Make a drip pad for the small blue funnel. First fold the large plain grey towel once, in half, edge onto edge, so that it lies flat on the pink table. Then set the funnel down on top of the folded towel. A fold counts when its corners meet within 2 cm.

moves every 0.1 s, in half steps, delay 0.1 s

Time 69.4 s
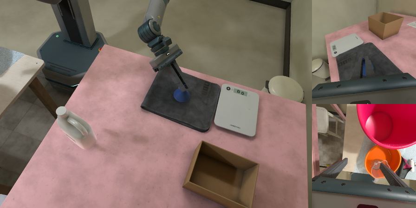C560 R314642384500600500405500532128e283608454 L538680366558558443430500429010e505646487

hold
hold
L497502500
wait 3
L498500499500500500524
hold
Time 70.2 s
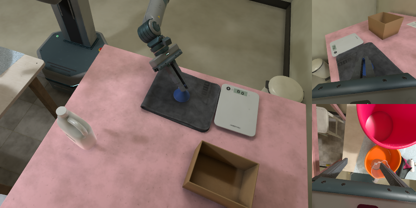C560 R314642384500600500405500532128e283608454 L538680366558558443430500429010e505646487

hold
hold
L496498499
L488486508
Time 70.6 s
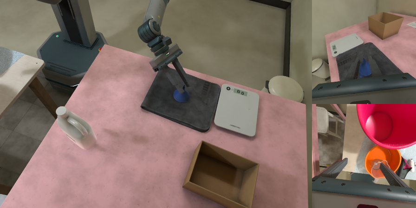C560 R314642384500600500405500532128e283608454 L538680366558558443430500429034e505646487

L476466519501500498509
L456442533
L435428536498500499507
L410436525498502499500
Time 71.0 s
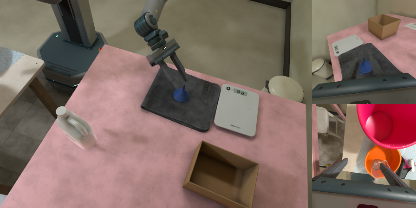C560 R314642384500600500405500532128e283608454 L533674370558558443430500429051e505645489

L390456505497504497507
L376478485
L369490474497504497508
L367494470497504497500
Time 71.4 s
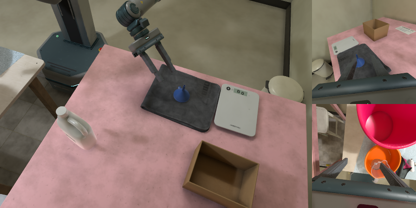C560 R314642384500600500405500532128e283608454 L515666371558556441428500430066e505645488

L367496470495506496508
L367496470495506496500
L369496471498506496507
L370496470498506496500
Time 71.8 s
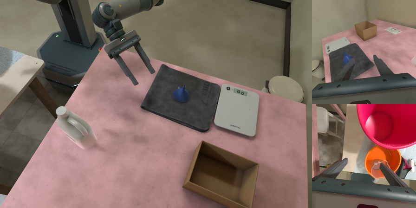C560 R314642384500600500405500532128e283608454 L490665366557553437426500433081e500651472

L369496469497506497508e462520422
Re485490505 L369496469495506496500e457516421
L367496470495506496508
L369496471495506496500
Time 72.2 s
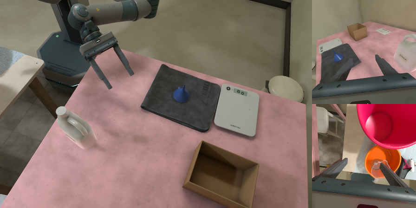C560 R314642384500600500405500532128e283608454 L469664361556551434424500436097e491655456

L369496469497504497506
L371496463497504497500
L373498454497502497505
L381500442
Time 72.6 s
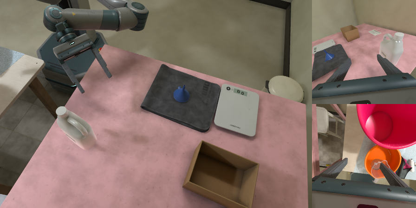C560 R314642384500600500405500532128e283608454 L450663356555549432422500437108e482658443

L387502432497498497500
L396504418498496499500
L406506411498494499504
L422506416
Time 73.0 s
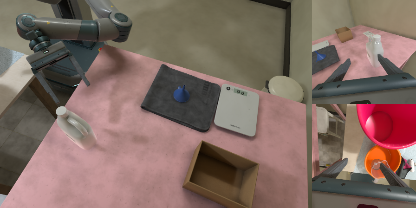C560 R314642384500600500405500532128e283608454 L431663344556548432423500436112e465661428

L438504428498496499500
L455504445
L469504460498498499500
hold
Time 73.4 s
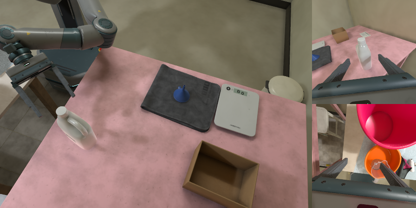C560 R314642384500600500405500532128e283608454 L421664332558547434425500434112e448661417

L491502489
hold
hold
L508510488500494500500
L520520477500486500495
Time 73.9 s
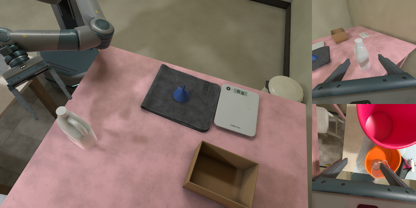C560 R314642384500600500405500532128e283608454 L420664331559547434425500434112e447661417

L537532460500478500500
L550542451500472500492
L563546446500474500500
L566548448500480500495
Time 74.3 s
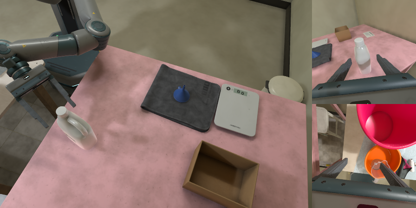C560 R314642384500600500405500532128e283608454 L427669325567547442434500424099e443662415

L560542454500488500500
L553536464500492500500
L538526472498494499500
L525520480
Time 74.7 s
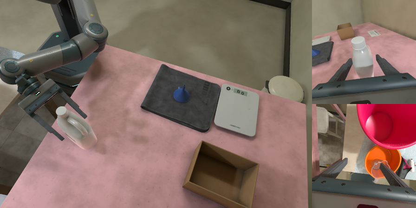C560 R314642384500600500405500532128e283608454 L437675317571548448441500419094e440664414

L512512486
hold
L500502497500500500500
L498502499500500500460
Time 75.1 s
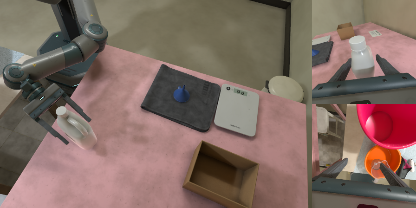C560 R314642384500600500405500532128e283608454 L440677316572547449442500419094e440664414

L498502499500500500460
L497502497500500500460
L497504497500500500490
L497502497501500498490
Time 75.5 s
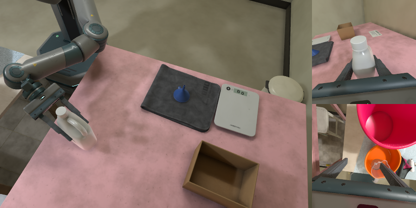C560 R314642384500600500405500532128e283608454 L440677316572547449442500419066e441664415

L497502497501500498490
hold
hold
hold
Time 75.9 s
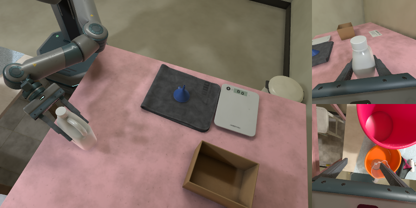C560 R314642384500600500405500532128e283608454 L440677316572547449442500419067e440664414

hold
L503496497
L510488495
L529482494500496500500
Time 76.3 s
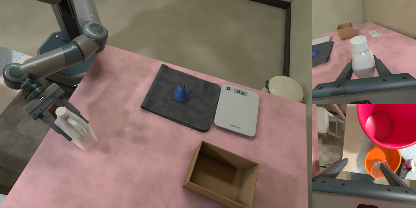C560 R314642384500600500405500532128e283608454 L440677316572547449442500419067e440664414

L552476495500490500500
L578480496500484500500
L598486497498478499500
L610492495498476499500
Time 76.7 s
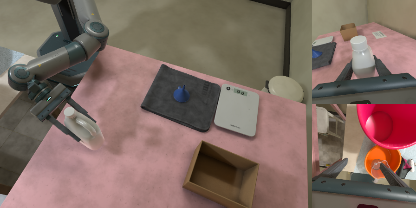C560 R314642384500600500405500532128e283608454 L450674315575548454447501415067e441662415

L614494493498476499500e522478508
L614496493498476499500e514472502
L613496495498476499500
L597498494498478499500
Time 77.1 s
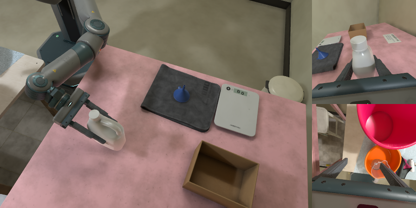C560 R314642384500600500405500532128e283608454 L470674314581547465460500408067e442659415

L579500494500482500500
L553506493
L534510495500494497500
L518512494
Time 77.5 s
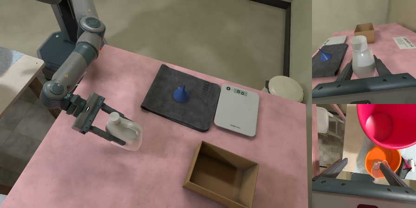C560 R314642384500600500405500532128e283608454 L484675314584548473469500405067e439656413

L510512495
hold
L501506496500500500530
hold
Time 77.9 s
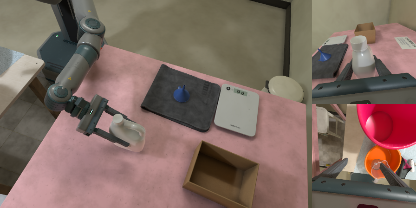C560 R314642384500600500405500532128e283608454 L486677314584547474470500405067e438657413

L498502496
hold
hold
hold
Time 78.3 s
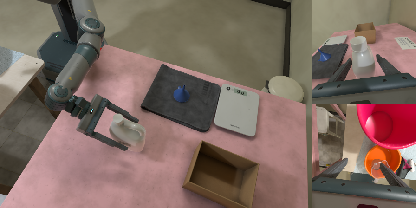C560 R314642384500600500405500532128e283608454 L486677314584547474470500405097e438657413

hold
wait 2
L498504493
hold
hold
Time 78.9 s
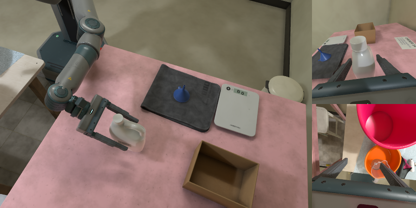C560 R314642384500600500405500532128e283608454 L486677314584547474470500405097e438657413

hold
hold
L483492501
L465482507
L439468516
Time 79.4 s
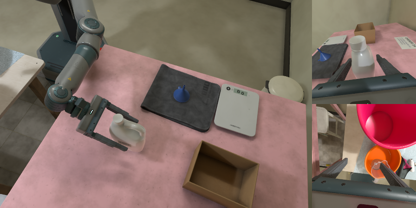C560 R314642384500600500405500532128e283608454 L485677314584547474470500405097e438657413

L421458521500500500503
L408452527
L406446530500502500500
L415440535500510497500
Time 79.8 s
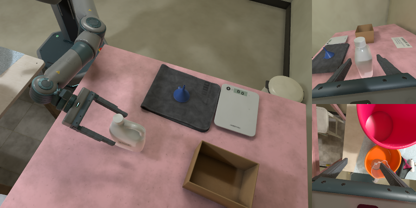C560 R314642384500600500405500532128e283608454 L474670317584547473469500405100e439656413

L425434538500518497500
L443438538498524496500
L457448534498524496500
L471462525500518497500
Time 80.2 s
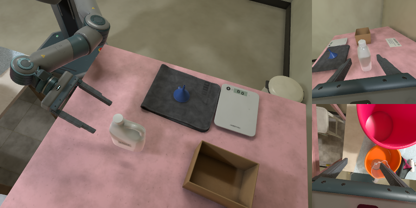C560 R314642384500600500405500532128e283608454 L461660324582546465461500408100e445655415

L481474516500512497500
L488486508501506498500
hold
hold
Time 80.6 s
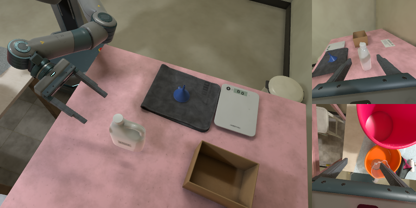C560 R314642384500600500405500532128e283608454 L457654327579544457453500412100e450654418

hold
hold
hold
hold
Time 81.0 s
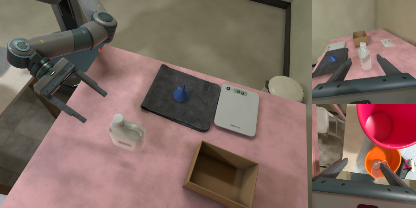C560 R314642384500600500405500532128e283608454 L457654328579544458453500412100e450654418

hold
hold
hold
hold
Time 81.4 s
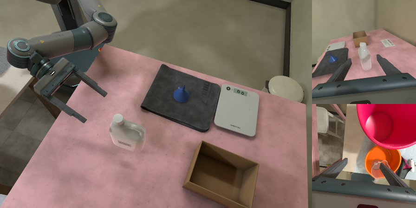C560 R314642384500600500405500532128e283608454 L457654328579544458453500412100e450654418

done
